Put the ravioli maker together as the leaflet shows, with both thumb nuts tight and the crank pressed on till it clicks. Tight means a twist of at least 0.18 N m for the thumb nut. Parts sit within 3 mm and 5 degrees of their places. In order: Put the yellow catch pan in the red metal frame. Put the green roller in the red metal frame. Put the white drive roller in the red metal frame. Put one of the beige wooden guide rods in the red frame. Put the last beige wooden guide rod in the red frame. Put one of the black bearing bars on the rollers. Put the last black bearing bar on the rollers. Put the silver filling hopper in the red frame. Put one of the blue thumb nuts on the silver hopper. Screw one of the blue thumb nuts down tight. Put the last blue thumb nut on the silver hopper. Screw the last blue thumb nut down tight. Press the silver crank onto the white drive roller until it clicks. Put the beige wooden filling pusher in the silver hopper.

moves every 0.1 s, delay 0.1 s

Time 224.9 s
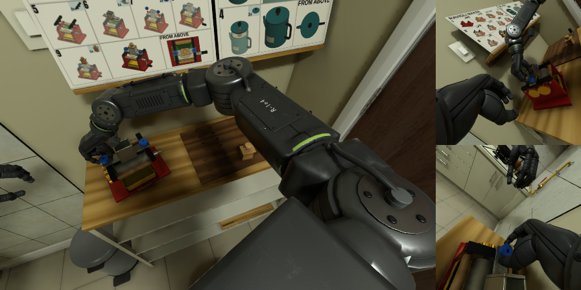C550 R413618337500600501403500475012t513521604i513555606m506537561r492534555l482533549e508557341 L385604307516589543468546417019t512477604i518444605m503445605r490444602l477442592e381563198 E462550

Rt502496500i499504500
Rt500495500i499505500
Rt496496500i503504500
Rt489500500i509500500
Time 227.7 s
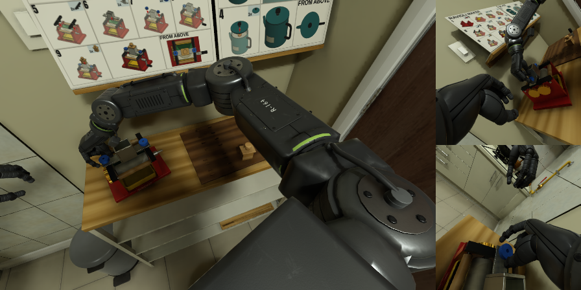C550 R413618337500600501403500475010t497523605i528553606m506537561r492534555l482533549e508557341 L385604307516589543468545417019t512477604i518444605m503445605r490444602l477442592e381563198 E462550

Rt509512499i494489497
Rt510508500i496494498
Rt509507499i496495498
Rt510507499i495495498
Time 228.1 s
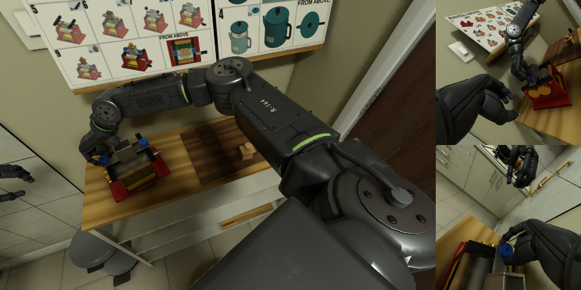C550 R413618337500600501403500475005t500525605i524548605m506537561r492534555l482533549e508557341 L385604307516589542468545417019t512477604i518444605m503445605r490444602l477442592e381563198 E462550

Rt510507498i494495497
Rt511508498i494495498
Rt511509497i494494497
Rt511510497i495493497
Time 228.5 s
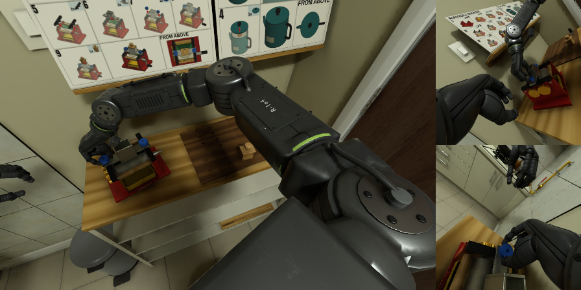C550 R413618337500600501403500475010t505522605i519552605m506537561r492534555l482533549e508557341 L385604307516589543468545417019t512477604i518444605m503445605r490444602l477442592e381563198 E462550

Rt510511497i496492497
hold
Rt503499500i498502500
Rt501496500i498505500
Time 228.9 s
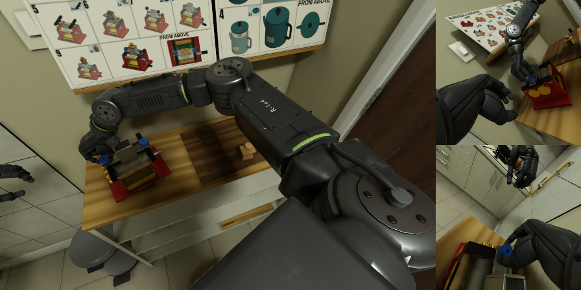C550 R413618337500600501403500475013t514521605i513555605m506537561r492534555l482533549e508557341 L385604307516589543468546417019t512477604i518444605m503445605r490444602l477442592e381563198 E462550

Rt500495500i499505500
R502500500t495497500i504503500
Rt489501500i511499500
Rt484505500i514495500
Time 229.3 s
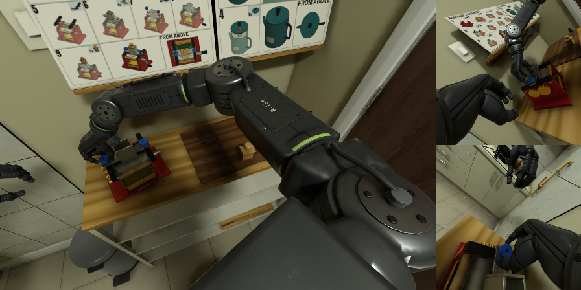C550 R413618337500600501403500475019t511517605i515559605m506537561r492534555l482533549e508557341 L385604307516589543468545417019t512477604i518444605m503445605r490444602l477442592e381563198 E462550

Rt487507500i512494500
Rt495509500i505492500
Rt504511499i498490498
Rt508512499i493489497
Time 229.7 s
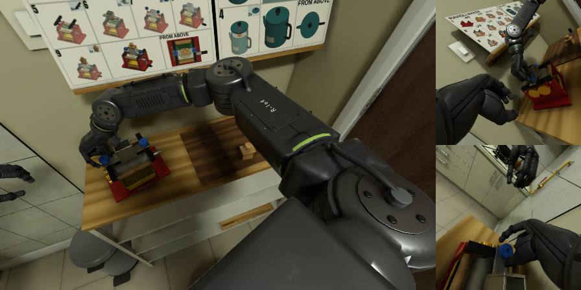C550 R413618337500600501403500475008t497524605i528552606m506537561r492534555l482533549e508558341 L385604307516589543468545417019t512477604i518444605m503445605r490444602l477442592e381563198 E462550

Rt510508500i494492498
hold
Rt510507499i495495498
Rt510507498
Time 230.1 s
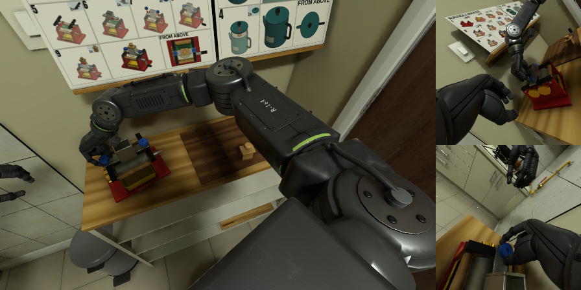C550 R413618337500600501403500475006t501524605i524549605m506537561r492534555l482533549e508557341 L385604307516589543468545417019t512477604i518444605m503445605r490444602l477442592e381563198 E462550

Rt511508498i494495497
R501499499t512509497i494494497
Rt512510497i494494497
Ri495492497
